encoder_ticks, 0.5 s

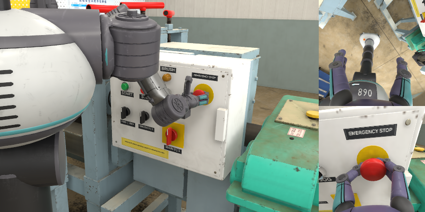R joints 100 -3 -30 124 -144 -89 -53, 316 -413 1062, 70 -71 0, -71 -70 0, 17, tips 0 -16 95, 8 11 95, -8 13 95. L joints 129 7 82 88 129 89 -12, 278 -25 1219, 0 0 -100, 0 -100 0, 83, tips 0 50 96, 8 -49 97, -8 -49 97. Torso joints 447. Camera -440 -129 1280, 93 -21 -30, -21 -98 2
3184,2015,1705,3460,408,1040,1445,17,0,-16,95,8,11,95,-8,13,95,3518,2130,2979,3053,3514,3063,1912,83,0,50,96,8,-49,97,-8,-49,97,447

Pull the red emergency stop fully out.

3180,2008,1716,3490,422,1016,1458,6,0,-9,93,8,11,95,-8,10,95,3521,2136,2980,3064,3515,3060,1917,83,0,50,96,8,-49,97,-8,-49,97,447
